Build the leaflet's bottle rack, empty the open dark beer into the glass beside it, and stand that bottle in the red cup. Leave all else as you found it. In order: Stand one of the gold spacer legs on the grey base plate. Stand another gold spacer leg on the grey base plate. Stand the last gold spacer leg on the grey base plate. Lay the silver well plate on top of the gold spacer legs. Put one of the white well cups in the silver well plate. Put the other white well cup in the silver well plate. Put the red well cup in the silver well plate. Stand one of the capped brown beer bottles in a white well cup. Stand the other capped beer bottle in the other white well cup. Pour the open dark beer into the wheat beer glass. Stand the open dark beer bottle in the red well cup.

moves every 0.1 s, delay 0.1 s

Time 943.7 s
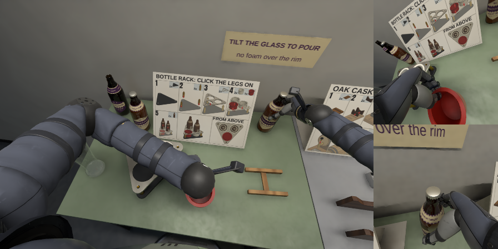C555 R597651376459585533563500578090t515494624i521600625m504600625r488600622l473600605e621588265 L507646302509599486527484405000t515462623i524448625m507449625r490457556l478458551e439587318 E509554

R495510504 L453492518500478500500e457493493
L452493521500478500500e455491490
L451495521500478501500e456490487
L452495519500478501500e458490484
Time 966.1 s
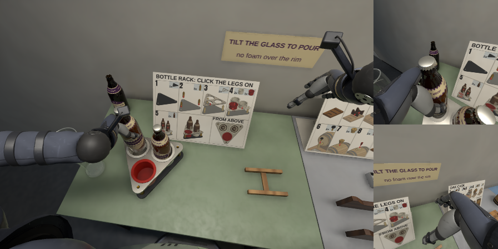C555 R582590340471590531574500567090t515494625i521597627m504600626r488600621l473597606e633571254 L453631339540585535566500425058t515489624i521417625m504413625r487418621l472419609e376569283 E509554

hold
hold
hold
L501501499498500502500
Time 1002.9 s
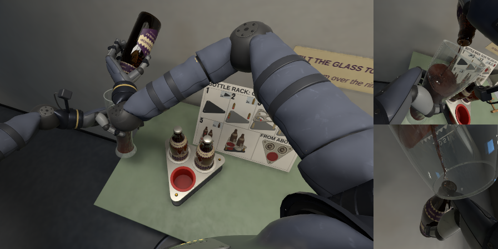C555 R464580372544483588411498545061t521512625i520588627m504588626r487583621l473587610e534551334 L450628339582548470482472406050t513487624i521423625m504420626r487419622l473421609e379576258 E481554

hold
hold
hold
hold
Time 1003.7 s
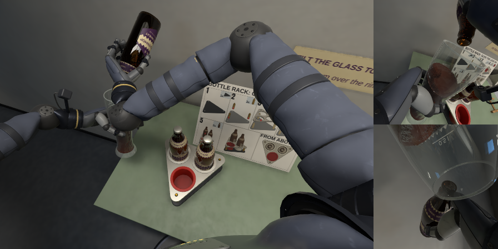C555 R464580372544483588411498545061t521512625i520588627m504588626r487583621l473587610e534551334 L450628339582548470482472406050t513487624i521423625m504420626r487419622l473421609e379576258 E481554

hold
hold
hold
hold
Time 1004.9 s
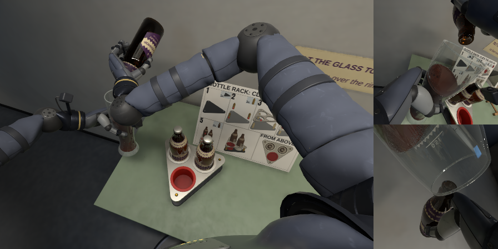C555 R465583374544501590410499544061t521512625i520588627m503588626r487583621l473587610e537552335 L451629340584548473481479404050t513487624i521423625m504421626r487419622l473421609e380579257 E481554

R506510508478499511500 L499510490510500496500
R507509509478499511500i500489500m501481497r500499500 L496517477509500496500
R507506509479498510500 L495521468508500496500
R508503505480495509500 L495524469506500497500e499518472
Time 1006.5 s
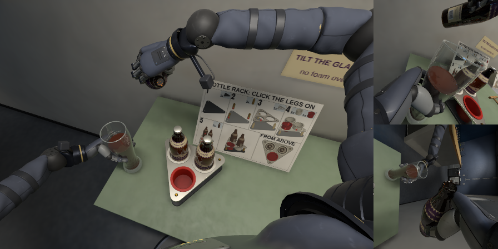C555 R478589358479581555409505459060t520512625i520588627m504588626r487582621l473587610e586543329 L449648326588544482480499402050t513487624i520423625m504421626r487419622l473421609e383598240 E481554

R510498478492477495500e501508500
R509499477492477494500e497509502
R509501477493477493500e494505503
R508501477494476493500e488501505
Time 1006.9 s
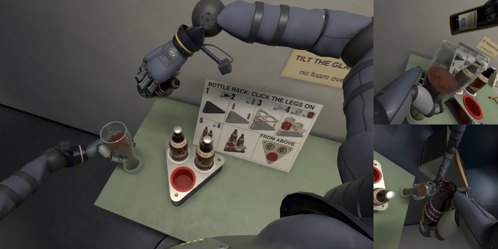C555 R482590348470588536428504430060t520512625i520588627m504588626r487582621l473587610e588546329 L449648326588544482480499402050t513487624i520423625m504421626r487419622l473421609e384598240 E481554

R507500477494476492500e486502506
R506499478495477491500e483502507
R507501478496477491500e481500507
R507502477496477491500e479498507
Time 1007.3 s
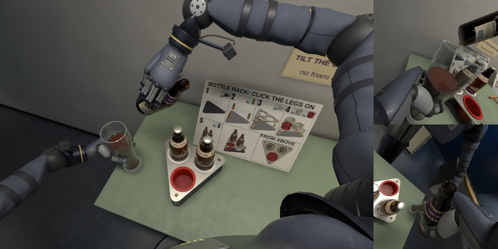C555 R485591339471594518457504410060t520512625i520588627m503588626r487582621l473587610e583547331 L449648326588544482480499402050t513487624i520423625m504421626r487419622l473421609e384598240 E481554

R508501477497477490500e477497507
R508501478498477490500e478496506
R507502478499477490500e478493505
R507503479500478490500e475495505
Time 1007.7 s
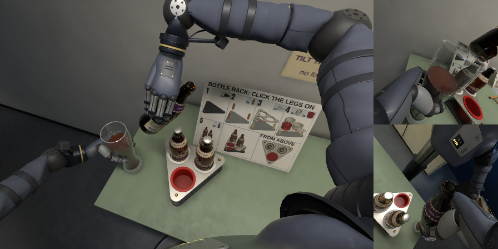C555 R489592329480598506491504400060t520512625i520588627m503588626r487582621l473587610e574546334 L449648326588544482480499402050t513487624i520423625m504421626r487419622l473421609e384598240 E481554

R507504480501478490500e477497504
R506508480502477490500e474499504
R505510481502477491500e473499503
R504511483503478491500e473499502
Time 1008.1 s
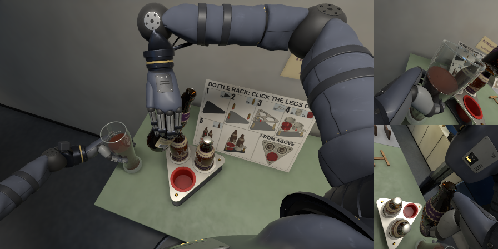C555 R491596321493600503527505404060t520513625i520588627m503588626r487582621l473587610e563545336 L449649326588544482480499402050t513487624i520423625m504421626r487419622l473421609e384598240 E481554

R505511485504478491500e475499501
R504513485504478492500e474498500
R503516485505478493500e474495499 Lt503467492i500519496l500501500
R504518486506478493500e474490498
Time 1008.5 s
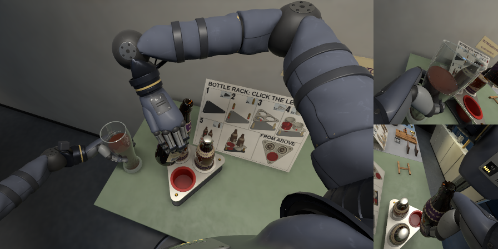C555 R494601315504600508558504419060t520513625i520588627m503588626r487582621l473587610e552544336 L449648326588544482480499402050t513487624i520423625m504421626r487419622l473421609e384598240 E481554

R505519486507477493500e471487496
R505520487507477493500e469486494
R504520489507478494500e471494494
R503520490507478494500e472502494
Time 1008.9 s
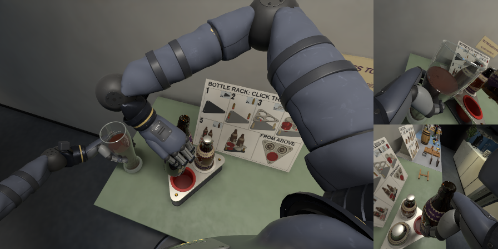C555 R496611310510597521583504444060t520513625i520588627m503588626r487582621l473587610e539539335 L449648326588544482480499402050t513487624i520423625m504421626r487419622l472422609e384598240 E481554

R504522491507478494500e471508493
R505527491507480494500e471512492
R505530491506482495500e474517492
R503527493503489497500e482518494
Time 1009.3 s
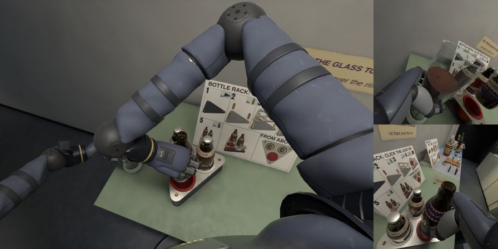C555 R497622307509593535596500473060t520513625i520588627m503588626r487582621l473587610e526542332 L449648326588544482480499402050t513487624i520423625m504421626r487419622l472422609e384598240 E481554

R502521496t500532493e493514498
R502511498500500500500e497506499
R502503499e498502499
hold
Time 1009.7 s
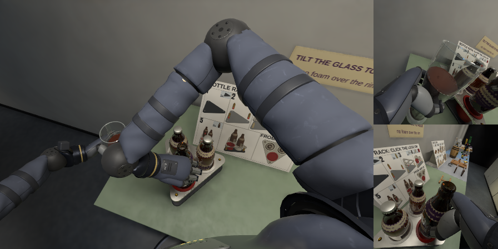C555 R498630306509593537598499480060t520513625i520588627m503588626r487582621l473587610e521549330 L449648326588544482480499402050t513487624i520423625m504421626r487419622l472422609e384598240 E481554

hold
hold
Lt505467493i500518497l500501500
hold
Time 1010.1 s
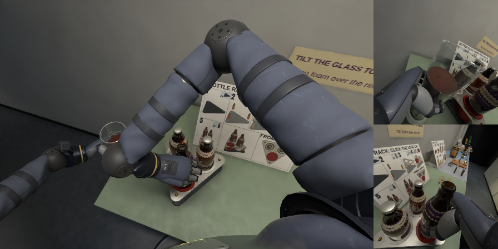C555 R498631306509593537598499480060t520513625i520588627m503588626r487582621l473587610e521549330 L449648326588544482480499402050t513487624i520423625m504421626r487419622l472422609e384598240 E481554

Rt501533493
hold
hold
hold
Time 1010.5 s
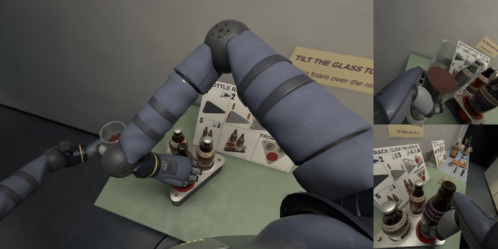C555 R498631306509593537598499480060t520513625i520588627m503588626r487582621l473587610e521549330 L449648326588544482480499402050t513487624i520423625m504421626r487419622l472422609e384598240 E481554

hold
hold
hold
hold
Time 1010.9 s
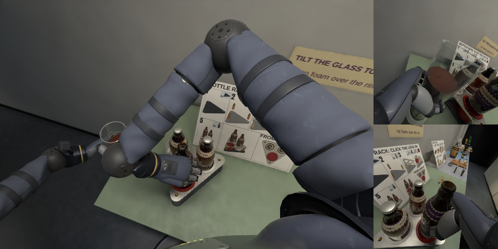C555 R498631306509593537598499480060t520513625i520588627m503588626r487582621l473587610e521549330 L449648326588544482480499402050t513487624i520423625m504421626r487419622l472422609e384598240 E481554

hold
hold
hold
R500499499
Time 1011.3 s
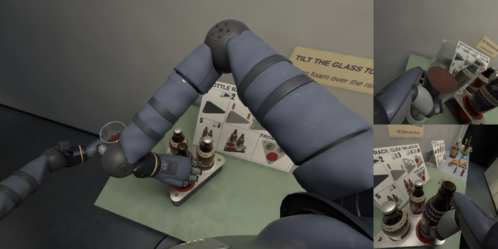C555 R498631306509593537598499480060t520513625i520588627m503588626r487582621l473587610e521549330 L449648326588544482480499402050t513487624i520423625m504421626r487419622l472422609e384598240 E481554

R500504500501500500500 L501502500
R500509501 L501507500
R500512501 L501509500
R500513500e502518500 L500508500501500501500
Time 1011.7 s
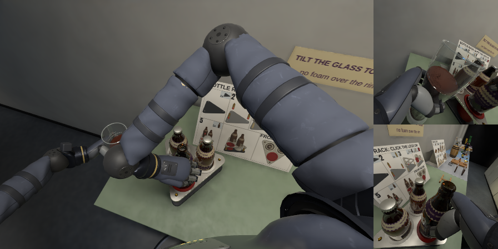C555 R497634307509592537598499479060t520513625i520588627m503588626r487582621l473587610e521550330 L449651327588544482480499402050t513487624i520423625m504421626r487419622l472422609e385599241 E481554

R500518499e504525500 L501505499
R500523499e501525498 L500503499500500501500
R500525499e502527497
R500523499e505528497
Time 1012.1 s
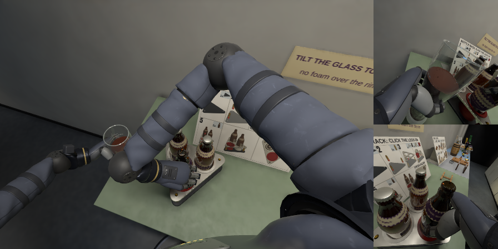C555 R497643307509592537598499480060t521513625i520588627m503588626r487582621l473587610e521559330 L449653327588545482480500402050t514487624i521423625m504421626r487419622l472422609e386601241 E481554

R501517499e503519497
R501511499e500509498
Re499503499
R500500499
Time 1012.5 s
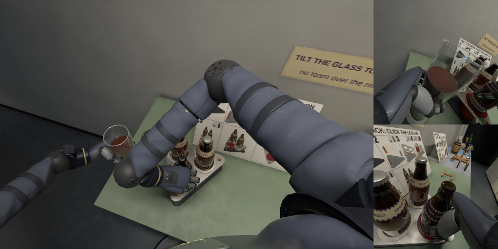C555 R497650307509592538598499480060t521513625i520588627m503588626r487582621l473587610e523568328 L449653327588545482480500402050t514487624i521423625m504421626r487419622l472422609e386601241 E481554

hold
hold
Rt499530493m500485498 Lt502468494i500517497l500502500
R501502500t499515498i500495500m500491499l500501500 L500500500500500500500t501484498i500508499m500506499r500502500l500501500
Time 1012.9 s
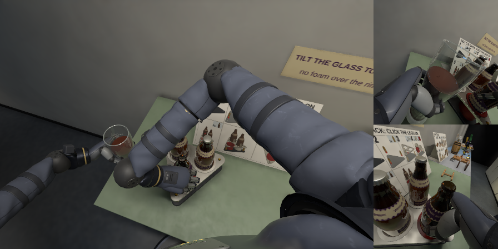C555 R497650307509592537598499480060t521513625i520588627m503588626r487582621l473587610e522568328 L449653327587545482480500402050t514487624i521423625m504421626r487419622l472422609e386601241 E481554

Rt500499500i500501500m501500500 Lt500501500i499500500m500500501r500499500l500499500
Rt500498500i500502500m500501500r500502500l500502500 Lt500501500i500498500m500498500r500498500l500498500
Rt500498500i500503500m500503500r500504500l500502499 Lt500502500i500498500m500497500r500497500l500496500
Rt500497500i500504501m500504500r500505500l500503499 Lt500503500i500497500m500496499r500496500l500495500
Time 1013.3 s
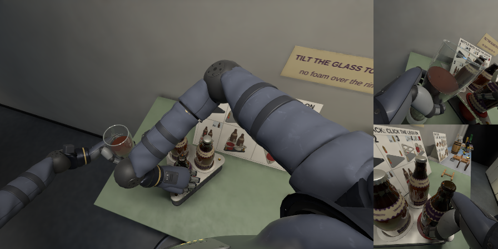C555 R497650307509592538598499480065t521510625i520590627m503589626r487583621l473588610e522569329 L449653327588545482480500402055t514490624i521421625m504419626r487418622l472421609e386601242 E481554

Rt498488500i500507500m500508500r500511500l500508497 Lt500507500i500491500m500492500r500492500l500490500
Rt496483499i501508498m500510499r500512500l499512495 Lt501515500i500483500m500485500r500485500l500487498
Rt495487499i501511497m500506499r500510500l499508497 Lt501515501i500481500m500483500r501486500l500486496
Rt496495499i502511496r500506500l499505498 Lt501511500i500488500r501490500l500490496
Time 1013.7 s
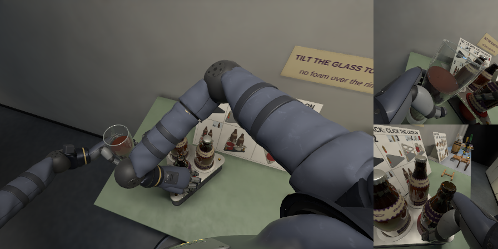C555 R497650307509592538598499480087t519496625i520598627m503599626r487596622l473595607e522569329 L449653327587545482480500402079t514501624i521407626m504407626r487405622l472407608e386601242 E481554

R499500501i501511496m501500500l499503498 Ll500493497
Ri501506498 Lt500501500
Ri500502499
hold
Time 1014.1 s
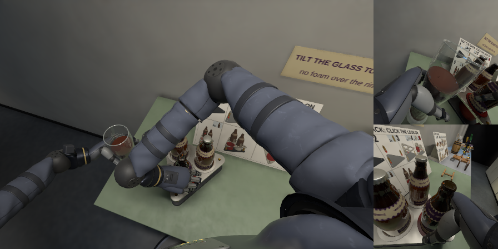C555 R497650307509592538598499480094t516494624i521607624m504600625r487600622l473596606e523569329 L449653327587545482480500402095t515509624i521399626m504398626r488399622l473400604e386601242 E481554

Ri500498501
hold
Ri500496502
R500496498i500495502 L495497500
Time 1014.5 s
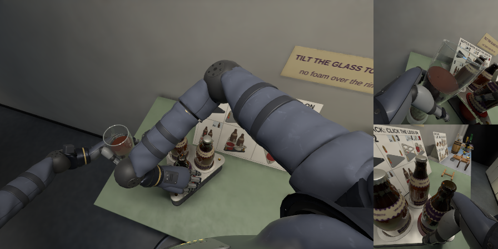C555 R497650307509592538598499480094t516494624i521606624m504600625r487600622l473596606e523569329 L449653327587545482480500402095t515508624i521399626m504398626r488399622l473400605e386601242 E481554

R499489495i500494501 L487492501
R497479492 L477486504
R495471489 L468481506e490485502
R496467486 L463478507e489483503
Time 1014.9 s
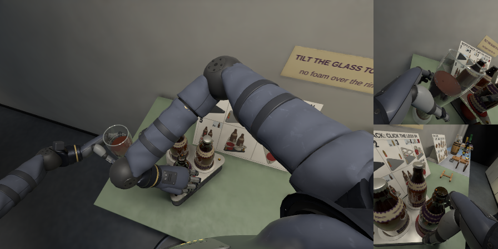C555 R496644305509592537598499480090t516494624i521599626m504600625r487600622l473596606e522566329 L442649328587545482480500402095t515508624i521399626m504398626r488399622l473400605e384599241 E481554

R498465484 L462478508e491485503
R499465484e498490501 L467481507e494491503
R499465486e499494501 L474485505e498496501
R498465487e497495499 L485491502
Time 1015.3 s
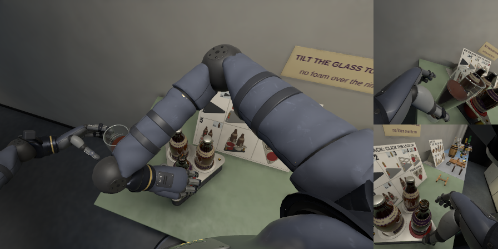C555 R495628298509592537598499480090t516494624i521599625m504600625r487600622l473596606e521560329 L426640331587545482480500402095t515508624i521399626m504398626r488398622l473400605e380592243 E481554

R498465486e496494499 L495496500
R498470487e493489498
R498478490e493487498
R498487494e494489498
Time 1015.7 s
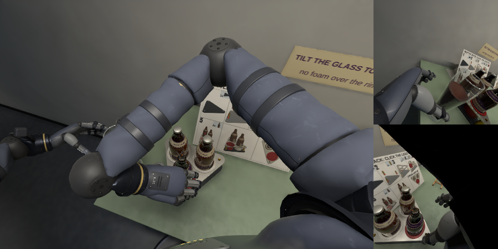C555 R494614292509592538598499480090t516494624i521599625m504600625r487600622l473596606e519557329 L423638331587545482480500402095t515508624i521399626m504398626r488398622l473400605e380592242 E481554

Re497495499
hold
hold
hold
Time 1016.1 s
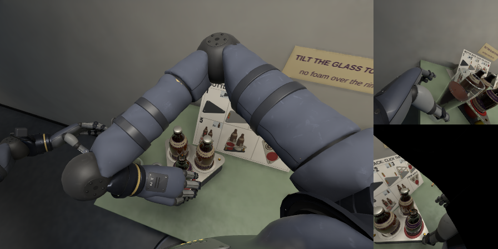C555 R494612291509592537598499480090t516494624i521599625m504600625r487600622l473596606e518554329 L423638331588545482480500402095t515508624i521399626m504398626r488398622l473400605e380592242 E481554

hold
L500500500
R500501501 L500501502
hold
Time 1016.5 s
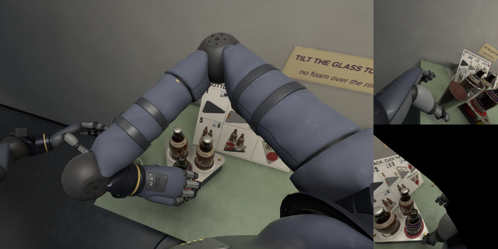C555 R494612292509592538598499480090t516494624i521599625m504600625r487600622l473596606e518554329 L423639332587545482480500402095t515508624i521399626m504398626r488399622l473400605e380592243 E481554

hold
hold
hold
hold
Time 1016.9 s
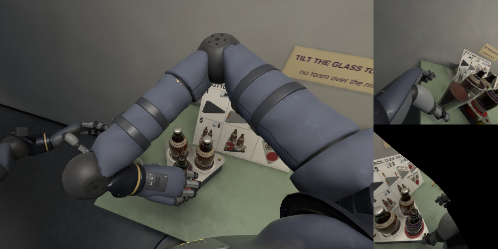C555 R494613292509592537598499480090t516494624i521599625m504600625r487600622l473596606e518554329 L423639332587545482480500402095t515508624i521399626m504398626r488398622l473400605e380592243 E481554

hold
hold
hold
hold
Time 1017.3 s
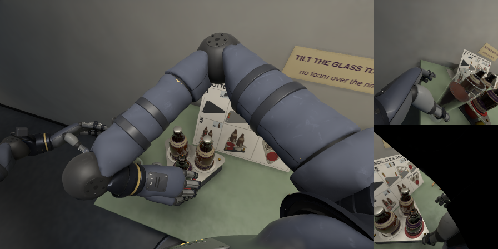C555 R494613292509592537598499480090t516494624i521599625m504600625r487600622l473596606e518554329 L423639332587545482480500402095t515508624i521399626m504398626r488398622l473400605e380592243 E481554

hold
hold
hold
hold
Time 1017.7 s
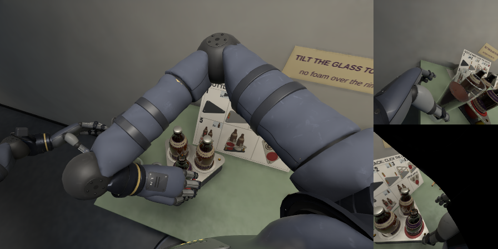C555 R494613292509592538598499480090t516494624i521599625m504600625r487600622l473596606e518554329 L423639332587545482480500402095t515508624i521399626m504398626r488398622l473400605e380592243 E481554

hold
hold
hold
hold
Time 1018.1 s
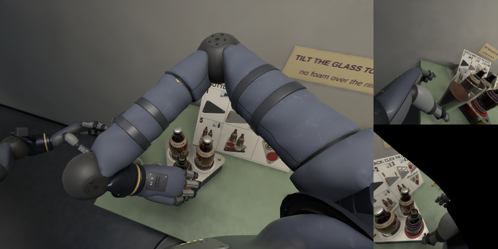C555 R494613292509592537598499480090t516494624i521599625m504600625r487600622l473596606e518554329 L423639332587545482480500402095t515508624i521399626m504398626r488398622l473400605e380592243 E481554

done
